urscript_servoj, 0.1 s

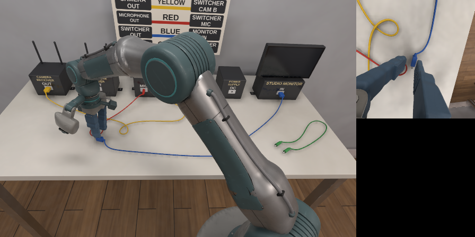R joints -70 41 78 5 63 -24, 228 607 45, -9 -1 -100, -100 -4 9, 24. Torso joints 34. Base. Camera -204 184 637, 71 19 -68, 31 -95 5
servoj([-1.2239, 0.7180, 1.3556, 0.0919, 1.1024, -0.4262])
rq_move(188)
set_torso([0.034])
set_base([0.000, 0.000, 0.0000])

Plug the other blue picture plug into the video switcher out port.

servoj([-1.2273, 0.7134, 1.3708, 0.0924, 1.0947, -0.4424])
set_base([0.000, 0.000, -0.0002])
